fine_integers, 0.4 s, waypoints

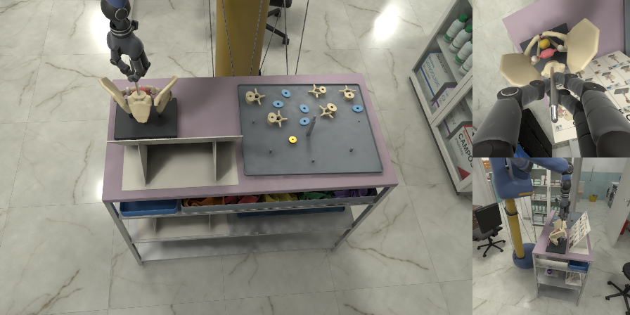R 177 -834 1179, 0 0 -100, 88 47 0, 0, tips 0 -10 175, 15 11 178, -15 1 174. Base. Camera 1012 -1221 2159, -34 38 -86, 67 74 6
17714,-83359,117944,-16229,-26882,-30,0,0,-958,17519,1517,1126,17806,-1517,149,17431,0,0,0

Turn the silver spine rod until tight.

17303,-83355,117917,-25528,-18398,-42,34,0,724,16616,1517,-694,17008,-1517,-429,17047,12,-30,7
